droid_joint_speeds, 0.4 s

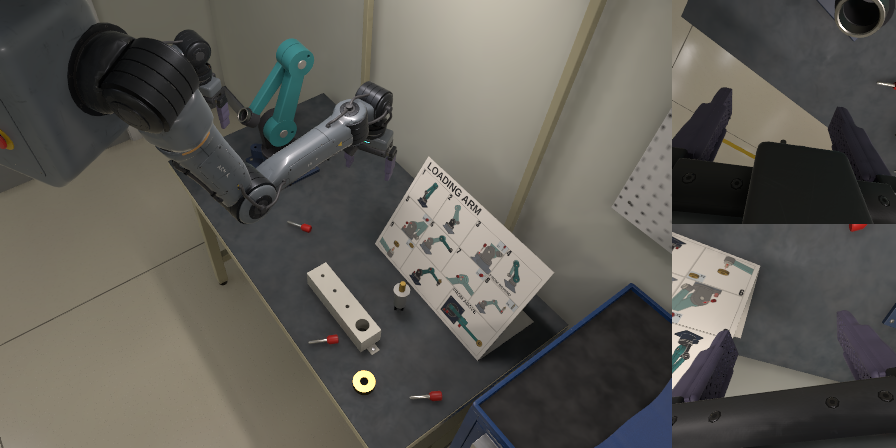R joints 14 4 21 83 -6 -98 -15, 491 -405 263, 0 0 -100, 0 100 0, 94. L joints 11 -6 -24 89 -2 -101 26, 461 49 281, 0 0 -100, 0 -100 0, 94. Torso joints 641. Base. Camera -414 -753 1264, 56 27 -79, 44 -90 0

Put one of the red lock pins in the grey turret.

[0.00, 0.00, 0.01, 0.00, -0.03, 0.00, 0.02, 0.00, 0.00, 0.00, 0.00, 0.00, 0.00, 0.00, 0.00, 0.00, -0.093, 0.000, 0.000, 0.000]
